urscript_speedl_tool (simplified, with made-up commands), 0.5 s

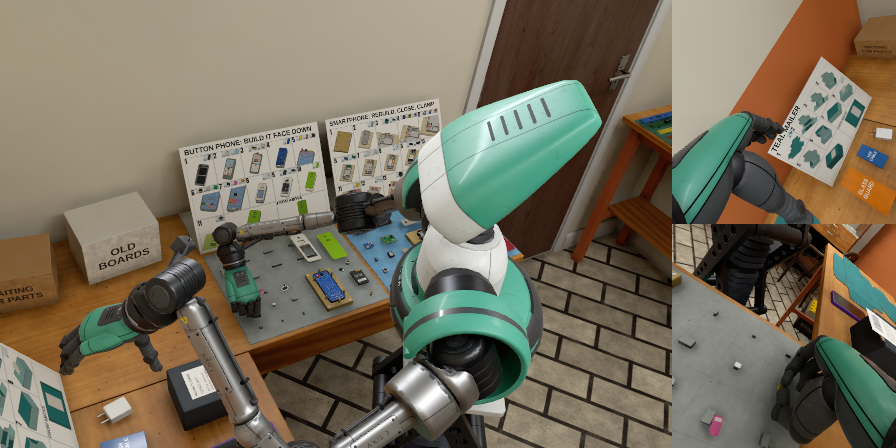R -85 1271 1121, 9 100 2, 43 -2 -90, 0, tips 18 36 106, 19 54 107, 7 43 66, -10 40 59, -21 40 53. L -243 806 600, 0 100 0, 100 0 -9, 96, tips 15 12 123, 21 -106 124, 4 -106 125, -13 -107 122, -28 -104 102. Base. Camera 2098, 7 64 76, 99 -11 0

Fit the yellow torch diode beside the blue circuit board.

right: speedl(in_tool([0.003, 0.001, -0.026, 0.00, 0.00, 0.00]), a=5)
right: rq_move(255)
right: set_thumb([-0.002, -0.004, 0.002])
right: set_index([-0.002, 0.003, 0.002])
right: set_middle([0.000, 0.002, -0.001])
right: set_ring([-0.002, 0.005, -0.001])
right: set_little([-0.001, 0.004, 0.000])
left: speedl(in_tool([0.000, 0.000, 0.000, 0.00, 0.00, 0.00]), a=5)
left: rq_move(0)
left: set_thumb([0.000, 0.000, 0.000])
left: set_index([0.000, 0.000, 0.000])
left: set_middle([0.000, 0.000, 0.000])
left: set_ring([0.000, 0.000, 0.000])
left: set_little([0.000, 0.000, 0.000])
set_base([0.000, 0.000, 0.000])
